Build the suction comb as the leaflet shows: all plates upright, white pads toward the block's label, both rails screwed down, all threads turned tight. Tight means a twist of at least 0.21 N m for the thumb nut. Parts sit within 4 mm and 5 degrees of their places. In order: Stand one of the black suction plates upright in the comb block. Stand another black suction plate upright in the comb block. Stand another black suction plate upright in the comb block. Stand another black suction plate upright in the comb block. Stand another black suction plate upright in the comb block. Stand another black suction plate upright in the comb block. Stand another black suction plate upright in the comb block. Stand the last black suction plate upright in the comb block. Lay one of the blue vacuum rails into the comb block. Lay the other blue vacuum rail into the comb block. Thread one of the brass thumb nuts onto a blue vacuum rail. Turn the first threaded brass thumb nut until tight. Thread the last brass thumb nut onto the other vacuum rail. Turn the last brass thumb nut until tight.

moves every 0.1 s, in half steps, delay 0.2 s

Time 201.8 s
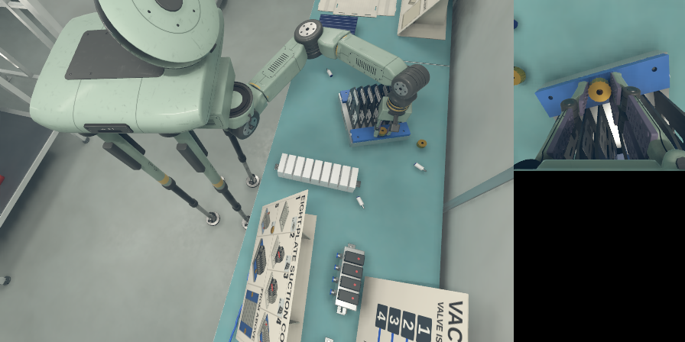C567 R584719374500600500402500522028e524674440

hold
hold
R500500500500498500500
R499488498500484500500
R501478496500464500500
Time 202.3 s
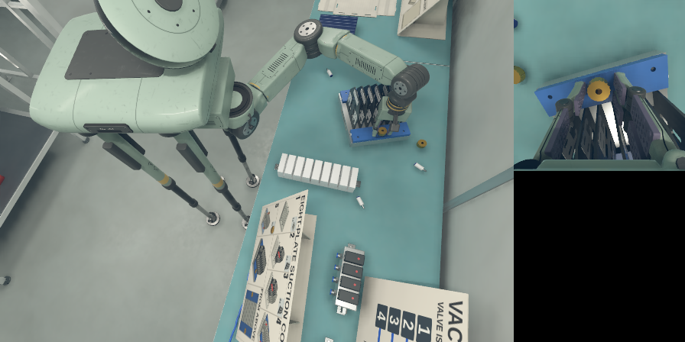C567 R583719374500600500402500521037e524674440

R501484496500432500500
R499496498500404500500
R500500500501390502500
R500498500500386500500
R500500500500386500500
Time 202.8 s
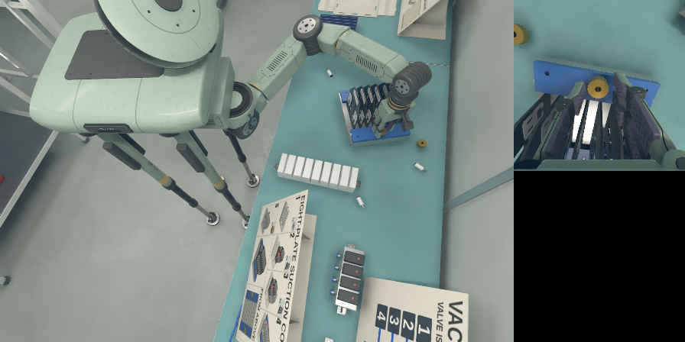C567 R583716373500600500406500465037e523670439

R500500500500390500500
R501500502500388500500
R500500500500388500500
R500500500500388500500e498494501
R499500498500386500500
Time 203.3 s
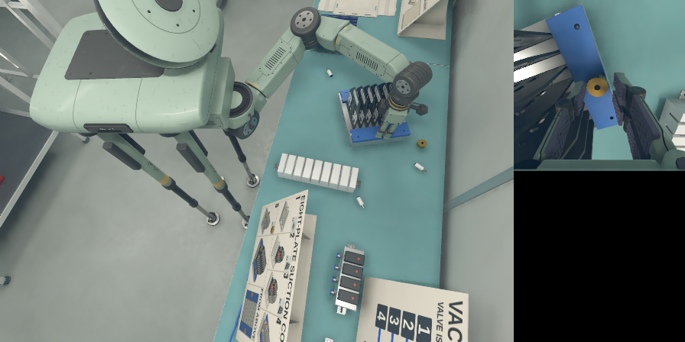C567 R583716373500600500483500401037e521662438

R500500500500386500500e501502502
R500500500500386500500e501504502
R500500500500388500500e498502501
R500500500500386500500e501506502
R500500500500386500500
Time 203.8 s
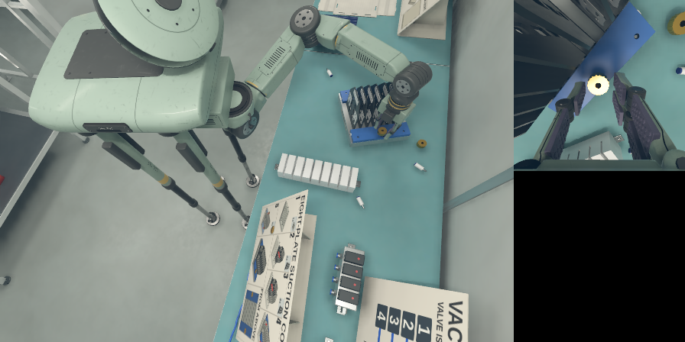C567 R583716373500600500570500428037e521660438

R500500500500394500500
R499502503500420500500e492484496
R499506504500444500500
R501512504500460500500
R501514502500468500496
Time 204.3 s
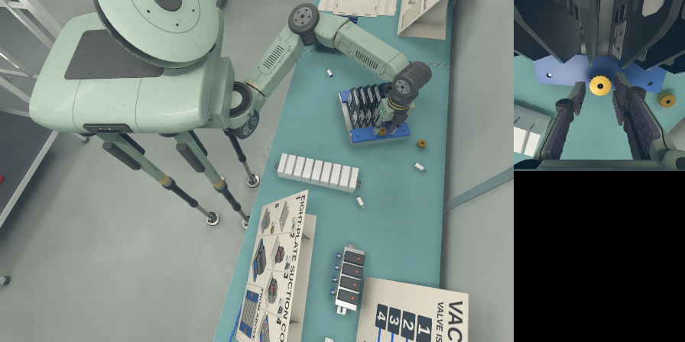C567 R583716373500600500598500520037e519658437

R500510500500482500500
R500506500
hold
hold
R500500500500500500490
